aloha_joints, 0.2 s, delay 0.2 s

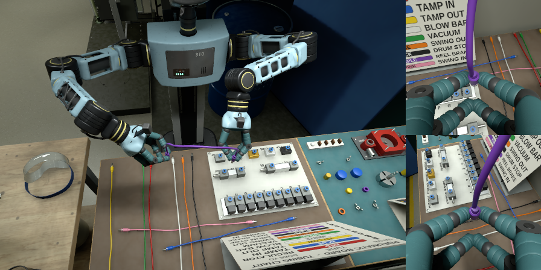R joints 114 51 -98 84 134 -68 46, 555 -139 1163, 19 68 -71, 96 -26 0, 5, tips 19 -9 130, 19 12 130, -19 5 130, -19 -5 130. L joints 123 33 -102 100 -98 67 -31, 583 72 1164, 67 -15 -73, -21 -98 1, 5, tips 19 11 130, 19 -10 131, -19 -5 130, -19 5 129. Torso joints 686. Base. Camera 925 -92 1786, -56 11 -82, 16 99 3
[2.146, 0.580, -1.782, 1.741, -1.709, 1.164, -0.540, 0.04, 0.019, 0.011, 0.130, 0.019, -0.010, 0.131, -0.019, -0.005, 0.130, -0.019, 0.005, 0.129, 1.990, 0.890, -1.716, 1.465, 2.342, -1.188, 0.798, 0.04, 0.019, -0.009, 0.130, 0.019, 0.012, 0.130, -0.019, 0.005, 0.130, -0.019, -0.005, 0.130, 0.686, 0.000, 0.000, 0.000]

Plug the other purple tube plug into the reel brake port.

[2.144, 0.571, -1.782, 1.734, -1.708, 1.165, -0.539, 0.00, 0.019, -0.009, 0.120, 0.019, 0.026, 0.104, -0.019, 0.026, 0.107, -0.019, -0.025, 0.107, 1.987, 0.892, -1.716, 1.459, 2.345, -1.190, 0.791, 0.00, 0.019, 0.012, 0.118, 0.019, -0.022, 0.107, -0.019, -0.026, 0.106, -0.019, 0.026, 0.106, 0.686, -0.011, 0.048, 0.000]
